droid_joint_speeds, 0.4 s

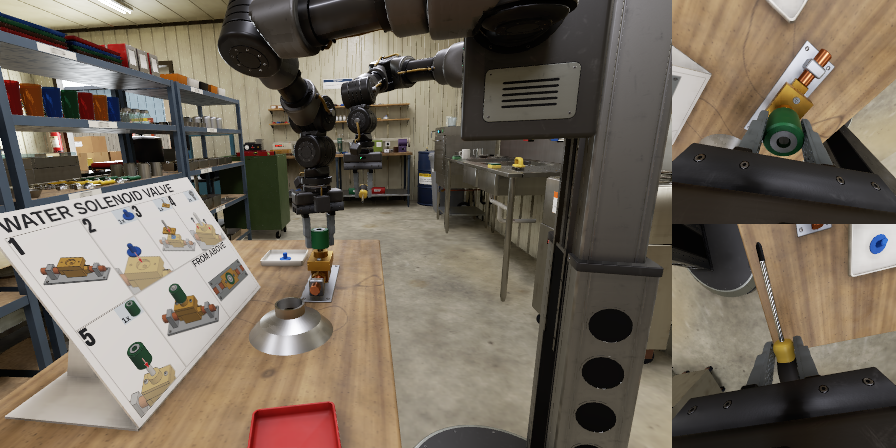R joints 98 41 -115 130 -71 -7 72, 400 -268 176, 0 1 -100, 97 24 0, 26. L joints 91 -3 -119 98 -61 -2 137, 437 11 104, 0 0 -100, -79 -61 0, 43. Torso joints 804. Camera 137 759 336, 32 -92 -23, -95 -32 -3

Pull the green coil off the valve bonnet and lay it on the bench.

[0.00, 0.00, 0.00, -0.01, 0.00, 0.00, -0.01, 1.00, 0.18, 0.04, 0.16, 0.15, -0.13, 0.14, 0.10, 0.70, 0.000]
